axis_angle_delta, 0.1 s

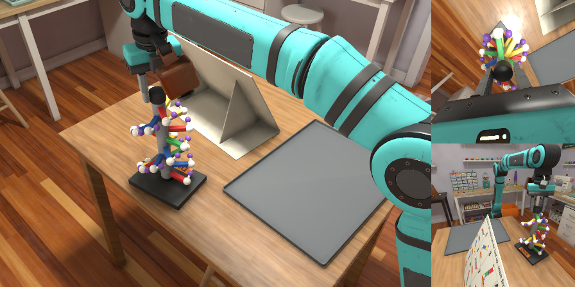R 786 204 1041, 0 0 -100, -10 -100 0, 43. Camera 107 462 1524, 64 -39 -66, -52 -86 0

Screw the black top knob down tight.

position: 0.0 0.0 -0.1; rotation: -0.01 0.01 1.00 5.5
